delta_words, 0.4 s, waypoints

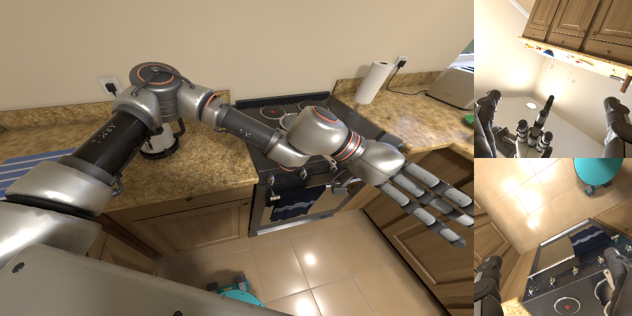R 488 196 124, 0 100 0, -98 0 21, 126, tips 0 -76 145, 23 103 129, 0 74 147, -23 103 129. L 352 251 162, 87 28 -41, 32 32 89, 126, tips 0 76 145, 23 -103 129, 0 -74 147, -23 -103 129. Base. Head 12 46. Camera 1429, 0 72 69, 100 0 0

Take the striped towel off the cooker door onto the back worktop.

R right 0 tipaway 0t500500500i500500500r500500500 L left 50 down 26 near 63 tipnear 1 cw 19 tipleft 19t500500500i500501501r500501501 B500500500
